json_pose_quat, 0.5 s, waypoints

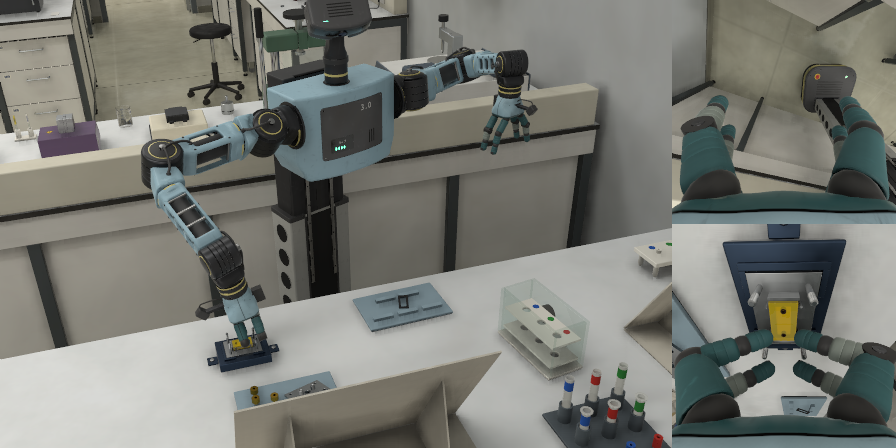R 398 -487 35, 10 21 -97, -94 35 -2, 18, tips 19 -17 109, 19 17 109, -19 17 109, -19 -17 109. L 279 402 211, 0 0 -100, 0 -100 0, 112, tips 19 66 131, 19 -66 131, -19 -66 131, -19 66 131. Base. Camera 1520 -1048 988, -72 50 -48, 59 81 -4
{"right": {"position": [0.398, -0.487, 0.035], "rotation": [0.102, -0.567, 0.815, 0.058], "gripper": 0.018, "thumb": [0.019, -0.017, 0.109], "index": [0.019, 0.017, 0.109], "middle": [-0.019, 0.017, 0.109], "ring": [-0.019, -0.017, 0.109]}, "left": {"position": [0.279, 0.402, 0.211], "rotation": [0.001, -1.000, 0.000, 0.001], "gripper": 0.112, "thumb": [0.019, 0.066, 0.131], "index": [0.019, -0.066, 0.131], "middle": [-0.019, -0.066, 0.131], "ring": [-0.019, 0.066, 0.131]}, "base": [0.000, 0.000, 0.000]}

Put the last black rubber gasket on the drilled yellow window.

{"right": {"position": [0.403, -0.445, 0.072], "rotation": [0.106, -0.606, 0.785, 0.068], "gripper": 0.020, "thumb": [0.019, -0.018, 0.108], "index": [0.019, 0.019, 0.110], "middle": [-0.019, 0.018, 0.109], "ring": [-0.019, -0.018, 0.109]}}
